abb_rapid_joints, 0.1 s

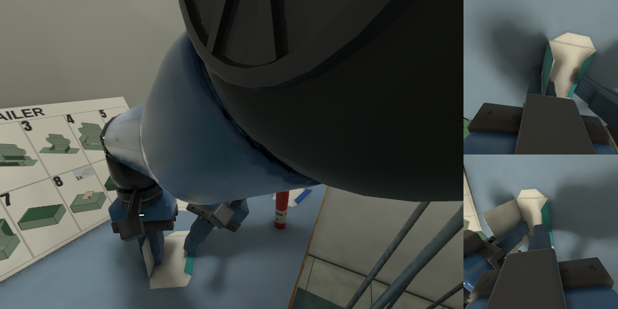R joints -52 1 72 2 -40 86, 363 151 31, 32 45 -83, -49 -68 -55, 0. L joints -1 -4 82 0 -78 -36, 394 211 13, 0 -1 -100, -59 -81 1, 4. Torso joints 801. Base. Camera 70 284 321, 73 -58 -35, -63 -78 -2
T_ROB_R: MoveAbsJ [-51.7,1.3,72.3,2.1,-40.1,86.3], vmax, fine, tool0;
T_ROB_R: g_MoveTo 0.0;
T_ROB_L: MoveAbsJ [-0.6,-4.1,81.9,0.4,-77.8,-35.5], vmax, fine, tool0;
T_ROB_L: g_MoveTo 4.5;
Set_torso [800.6];
Set_base [0.0,0.0,0.0];

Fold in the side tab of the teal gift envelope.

T_ROB_R: MoveAbsJ [-51.7,1.4,72.3,2.0,-40.4,86.4], vmax, fine, tool0;
T_ROB_R: g_MoveTo 1.1;
T_ROB_L: MoveAbsJ [-0.5,-3.8,81.0,0.3,-77.2,-35.6], vmax, fine, tool0;
T_ROB_L: g_MoveTo 0.1;
Set_base [-0.2,-0.3,0.0];
